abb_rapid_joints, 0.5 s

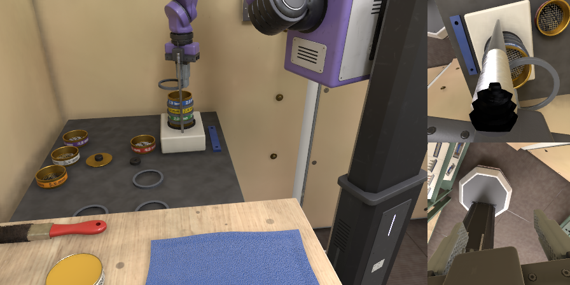R joints 154 31 56 136 -23 -74 77, 290 -80 1126, 0 0 -100, 34 -94 0, 94. L joints 150 3 -12 123 14 -31 127, 407 323 984, -1 2 -100, 69 72 1, 6. Torso joints 826. Base. Camera -528 729 1339, 76 -42 -49, -48 -88 -1
T_ROB_R: MoveAbsJ [154.4,30.8,56.0,136.0,-23.2,-73.8,76.9], vmax, fine, tool0;
T_ROB_R: g_MoveTo 94.0;
T_ROB_L: MoveAbsJ [150.0,2.5,-12.0,123.5,14.4,-31.3,127.0], vmax, fine, tool0;
T_ROB_L: g_MoveTo 6.4;
Set_torso [825.6];
Set_base [0.0,0.0,0.0];

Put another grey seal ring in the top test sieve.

T_ROB_R: MoveAbsJ [154.5,30.9,56.0,136.1,-23.3,-73.7,77.0], vmax, fine, tool0;
T_ROB_L: MoveAbsJ [149.5,2.1,-10.3,127.9,15.1,-25.3,126.7], vmax, fine, tool0;
T_ROB_L: g_MoveTo 6.3;
Set_base [0.0,-0.1,0.0];
